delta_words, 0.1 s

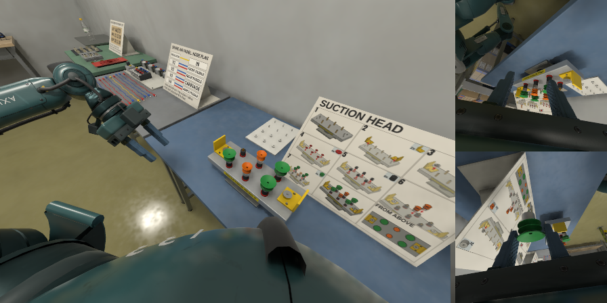R 484 248 75, -42 82 39, -67 1 -74, 42. L -193 295 294, 59 80 -15, 25 0 97, 54. Base. Head 15 46. Camera 1339, 0 72 69, 100 0 0

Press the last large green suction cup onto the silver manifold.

R left 54 up 7 away 19 ccw 4 close 10 L right 0 tipaway 0 B500500500
